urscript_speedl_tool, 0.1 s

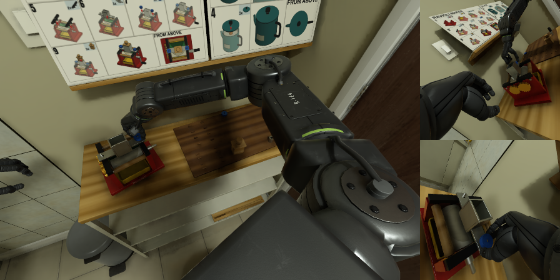R -245 466 411, 1 100 2, -91 0 40, 17, tips 10 20 104, 16 60 106, 5 38 58, -9 35 52, -18 34 48. L -461 406 215, 16 89 42, -33 46 -83, 20, tips 12 -23 104, 18 -56 105, 3 -55 105, -10 -56 102, -23 -58 92. Base. Head -38 50. Camera 605, 0 76 65, 100 0 0

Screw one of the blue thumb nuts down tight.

speedl(in_tool([0.000, 0.000, 0.000, 0.00, 0.00, 0.00]), a=5) # right
rq_move(207) # right
set_thumb([-0.047, 0.025, 0.000]) # right
set_index([0.039, -0.024, -0.001]) # right
set_middle([0.000, 0.000, 0.000]) # right
set_ring([0.000, 0.000, 0.000]) # right
set_little([0.000, 0.000, 0.000]) # right
speedl(in_tool([0.000, 0.000, 0.000, 0.00, 0.00, 0.00]), a=5) # left
rq_move(191) # left
set_thumb([0.000, 0.000, 0.000]) # left
set_index([0.000, 0.000, 0.000]) # left
set_middle([0.000, 0.000, 0.000]) # left
set_ring([0.000, 0.000, 0.000]) # left
set_little([0.000, 0.000, 0.000]) # left
set_base([0.000, 0.000, 0.00])
set_head([0.00, 0.00])
